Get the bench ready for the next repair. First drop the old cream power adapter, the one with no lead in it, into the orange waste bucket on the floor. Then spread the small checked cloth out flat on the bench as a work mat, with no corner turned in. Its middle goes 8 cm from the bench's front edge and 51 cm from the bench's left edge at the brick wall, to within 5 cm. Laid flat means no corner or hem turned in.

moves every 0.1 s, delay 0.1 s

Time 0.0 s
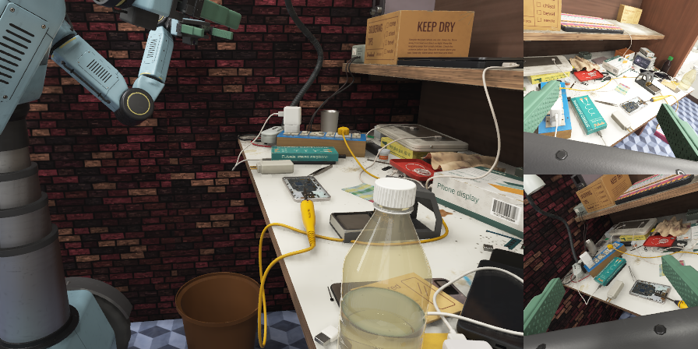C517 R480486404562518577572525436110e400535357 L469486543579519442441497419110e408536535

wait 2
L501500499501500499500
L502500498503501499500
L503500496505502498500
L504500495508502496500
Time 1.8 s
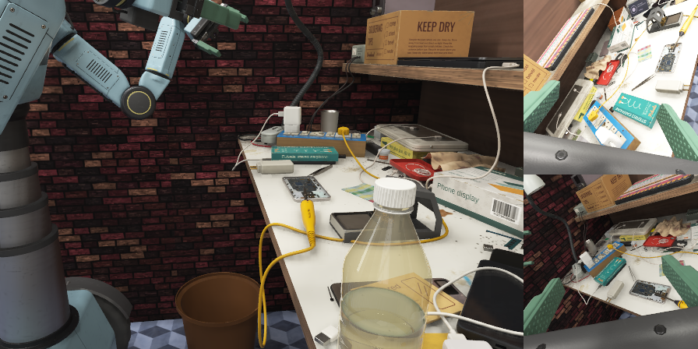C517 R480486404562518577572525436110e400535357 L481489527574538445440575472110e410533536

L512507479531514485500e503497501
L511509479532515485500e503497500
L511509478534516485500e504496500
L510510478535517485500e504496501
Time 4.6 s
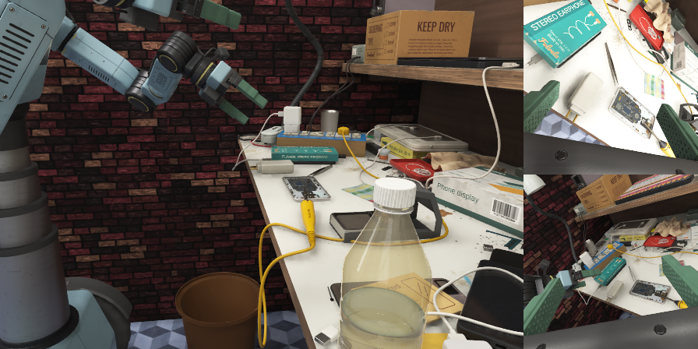C517 R480486404562518577572525436110e400535357 L496534481578562505536461415110e417525538

L499509498519512499500e500500501
L499509498517511499500e500500500
L499507498514509499500e500499500
L499506499512507499500e500499501
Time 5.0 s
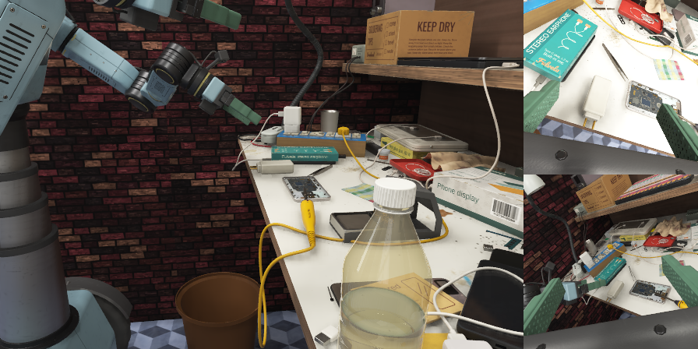C517 R480486403562518577572525436110e400535357 L495538480581559507519486403110e417525539

L499505499510506500500e501499500
L500504499507504500500e501500500
L500502499504502500500
L500501500502501500500
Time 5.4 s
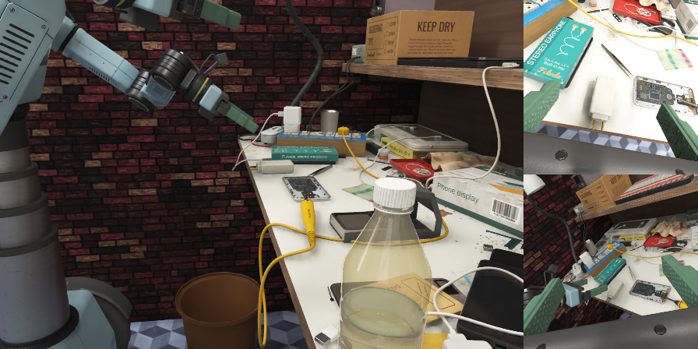C517 R480486403562518577572525436110e400535357 L495540479581557509511499401110e417525539

L500500500
hold
hold
L504507501500500500465
L510515502
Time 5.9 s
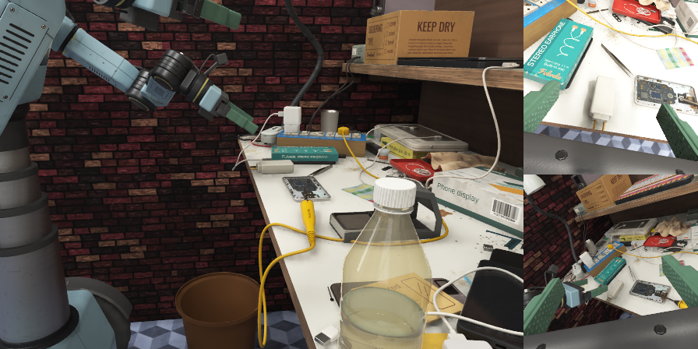C517 R480486404562518577572525436110e400535357 L495540479581557509511500401110e417525539

L517524503500499500500
L521530503
L523534503500499500500
L523533504500499500500
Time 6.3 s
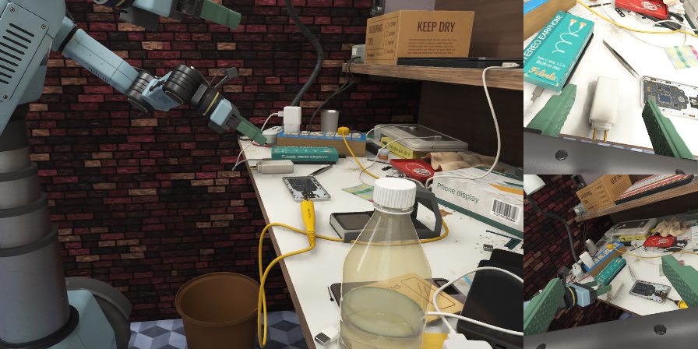C517 R480486404562518577572525436110e400535357 L503551480581557510512500401075e417526536

L519528503
L514522502
L509516501
L506511500
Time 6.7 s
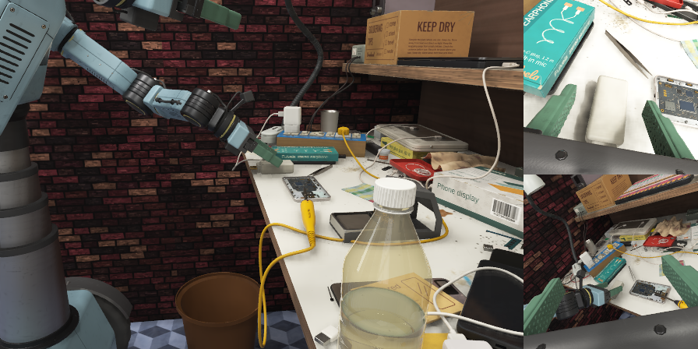C517 R480486404562518576572525436110e400535357 L510563482581558511513501401075e417527532

hold
L500501501500499500500
hold
L500500500
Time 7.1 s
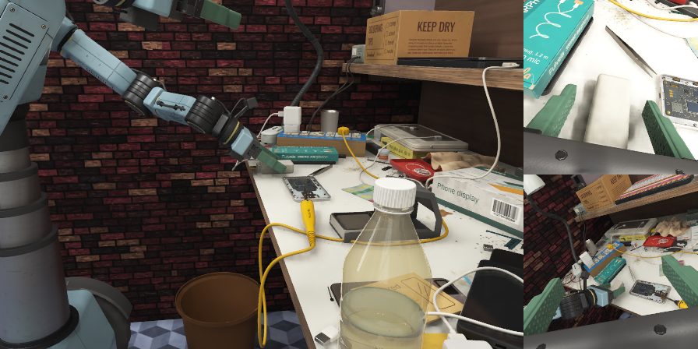C517 R480486404562518577572525436110e400535357 L511565482581558511514500401075e417527531

L500500500500500500460
L500500500500500500460
L500500500500500500460
L500500500500500500460
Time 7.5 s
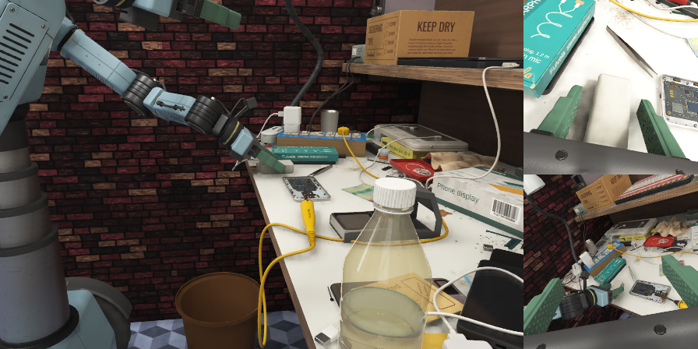C517 R480486404562518577572525436110e400535357 L511565482581558511514500401056e417527531

L500500500500500500460
hold
L500499500
L497490499
L492478499
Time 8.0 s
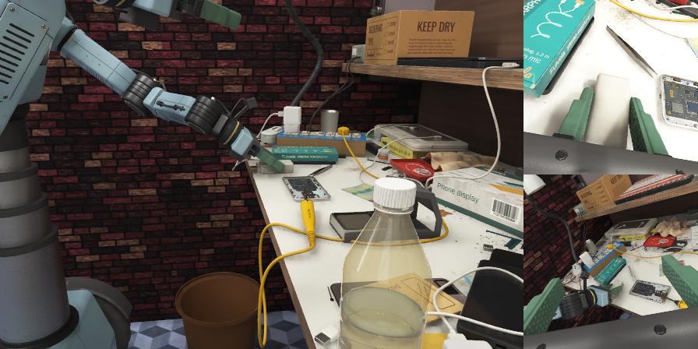C517 R480486404562518577572525436110e400535357 L511565482581558511514500401039e417527531

L482468500
L472464501499500501500
L462473502499499503500
L454486503500499504500
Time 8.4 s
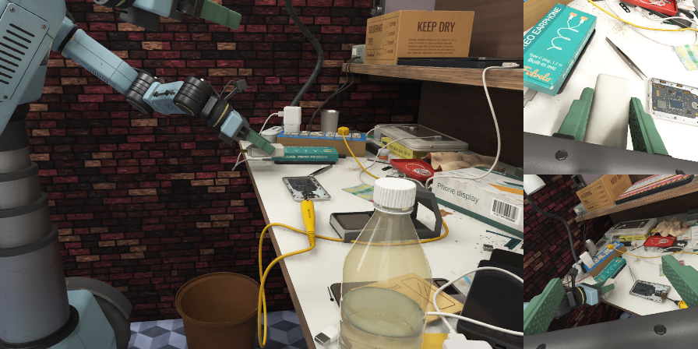C517 R480486404562518577572525436110e400535357 L502551482580558510513499401039e416526539

L449499504500499505500
L448509506499498505500
L449517508499498506500e477518512
L452522509500498506500
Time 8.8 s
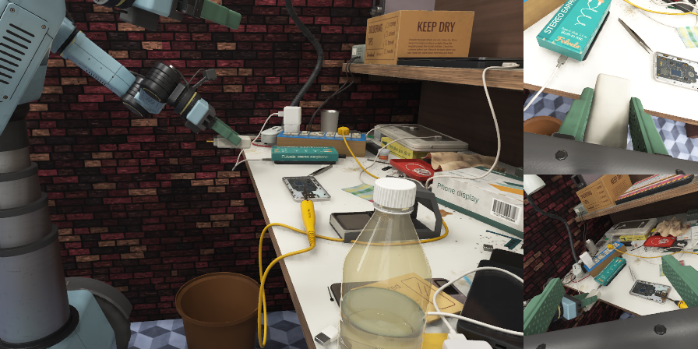C517 R480486404562518577572525436110e400535357 L480551484576564511515500401039e408532545

L457529511499498505500
L462535514499498505500
L472541517499498505500
L481545518499498505500
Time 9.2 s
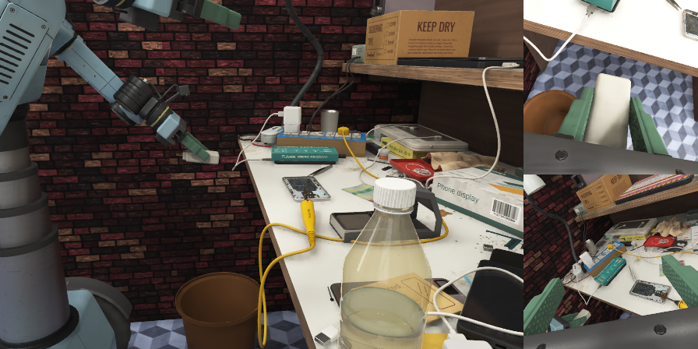C517 R480486404562518577572525436110e400535357 L462564489571570512518500402039e397538552

L489547520500498504500
L495548521500498503500
L499548523499499503500
L501547525499499503500
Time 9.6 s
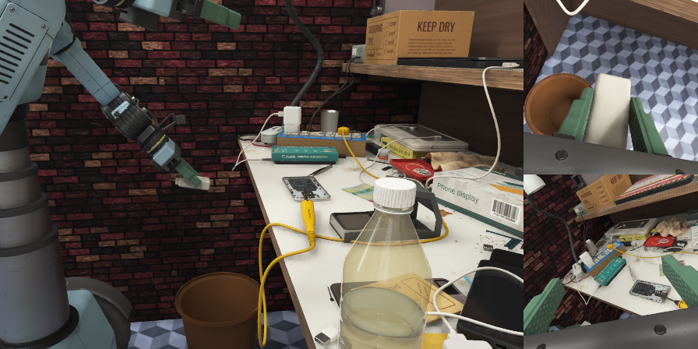C517 R480486404562518577572525436110e400535357 L458585498566574514521500402039e388540558

L502545526499499502500
L503544528499499502500
L504542530500499503500
L505542531500498503500
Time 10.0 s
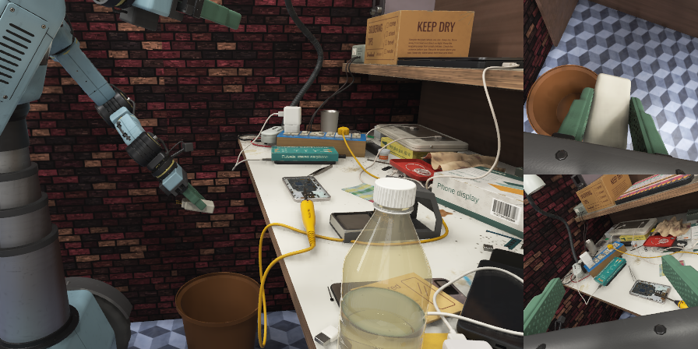C517 R480486403562518577572525436110e400535357 L459602508564576514522500402039e385540561

L505541531
L506540532499499502500
L506540533499499502500
L507538533499499502500
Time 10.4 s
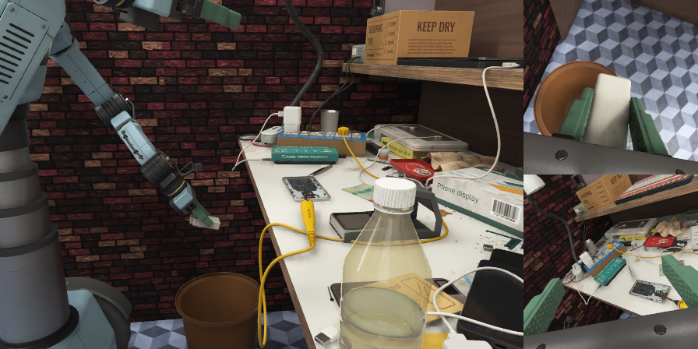C517 R479486404562518577572525436110e400535357 L462622524561578515524500403039e384541560

L506532528500499502500
L505524522
L503517515500499501500
L502511510
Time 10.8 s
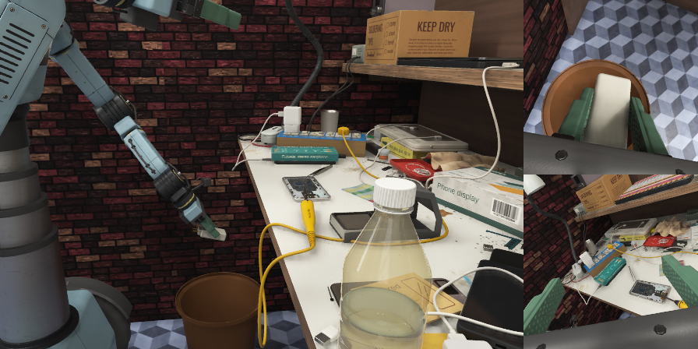C517 R480486404562518577572525436110e400535357 L465635535559579516526500403039e385542557

L501505505
hold
hold
L500500500
R500503500 L500503500
